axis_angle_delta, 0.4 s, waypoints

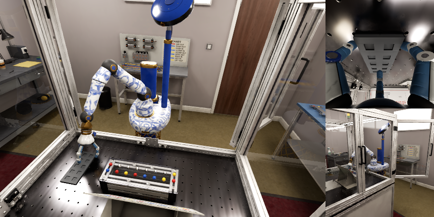R 502 -286 877, 37 -3 -93, 53 82 19, 106, tips 0 -64 147, 52 30 146, -51 29 147. Base. Camera 1169 209 1682, -85 -5 -52, -8 100 5

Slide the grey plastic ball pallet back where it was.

position: 0.5 -0.2 -0.1; rotation: 0.95 -0.12 -0.29 0.2; gripper: 5.8; thumb: 0.0 2.1 0.0; index: -2.4 -1.5 -0.2; middle: 2.3 -1.3 -0.2
base: 0.0 0.0 0.0
